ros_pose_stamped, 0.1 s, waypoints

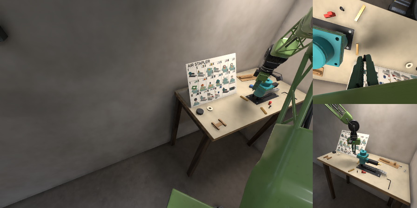R 918 -86 129, 0 1 -100, -97 23 0, 9. Base. Head 23 45. Camera 14 227 692, 65 28 -71, 40 -92 0
pose: {position: {x: 0.9181, y: -0.0860, z: 0.1288}, orientation: {x: -0.621, y: 0.784, z: 0.002, w: 0.003}}
gripper: {position: 0.0088}
base: {forward: 0.0000, left: 0.0000, turn_left: 0.000}
head: {pan: 0.407, tilt: 0.784}

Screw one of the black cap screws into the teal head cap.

pose: {position: {x: 0.9346, y: -0.1299, z: 0.1605}, orientation: {x: -0.444, y: 0.896, z: 0.003, w: 0.000}}
gripper: {position: 0.0000}
base: {forward: 0.0004, left: -0.0004, turn_left: 0.000}
